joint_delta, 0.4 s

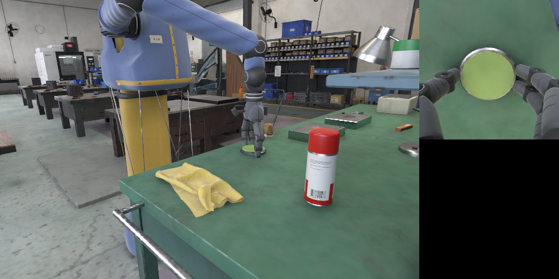R joints 93 21 -115 86 -66 4 10, 822 -70 871, -1 1 -100, -82 57 1, 90, tips 0 -60 177, 15 53 178, -15 53 178. Torso joints 790. Camera 1411 -822 1175, -72 64 -28, 67 74 -3

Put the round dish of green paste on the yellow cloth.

R517508508511485506502485t500517499i500485499m500485499
